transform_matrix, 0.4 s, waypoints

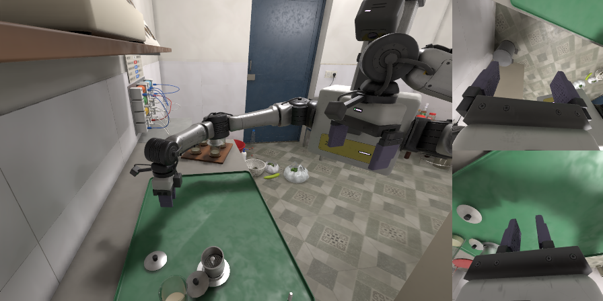R 656 -367 892, 0 0 -100, -75 -66 0, 30. L 475 71 1153, 0 0 -100, -52 -86 0, 94. Base. Camera 940 123 1329, -68 -59 -43, -66 75 2
right matrix: 0.661 -0.750 -0.004 0.656 -0.750 -0.661 0.000 -0.367 -0.003 0.003 -1.000 0.892; gripper: 0.030
left matrix: 0.857 -0.515 -0.001 0.475 -0.515 -0.857 0.002 0.071 -0.002 -0.001 -1.000 1.153; gripper: 0.094
base: 0.000 0.000 0.000

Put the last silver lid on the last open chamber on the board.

right matrix: 0.655 -0.756 -0.004 0.678 -0.756 -0.655 -0.001 -0.349 -0.002 0.003 -1.000 0.869
left matrix: 0.857 -0.515 -0.001 0.475 -0.515 -0.857 0.001 0.071 -0.001 -0.001 -1.000 1.152
